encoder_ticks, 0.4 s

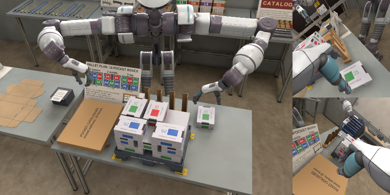R joints 150 95 -112 119 124 -80 -57, 474 -421 1087, 1 0 -100, 12 99 0, 20, tips 22 38 153, 30 78 155, 6 78 154. L joints 109 85 -98 125 116 -62 -73, 452 323 899, 0 0 -100, 18 98 0, 119, tips 22 14 152, 30 -128 154, 5 -131 155. Torso joints 437. Base. Camera 1657 38 2035, -74 -6 -67, -4 100 -5
3756,3126,777,3406,3457,1136,1397,20,22,38,153,30,78,155,6,78,154,3292,3020,933,3469,3371,1344,1218,119,22,14,152,30,-128,154,5,-131,155,437,0,0,2048

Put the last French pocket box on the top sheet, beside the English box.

3757,3127,778,3407,3457,1134,1398,20,22,38,153,30,78,155,6,79,155,3272,2992,828,3422,3339,1433,1146,119,22,14,152,30,-131,153,5,-130,155,436,0,0,2048
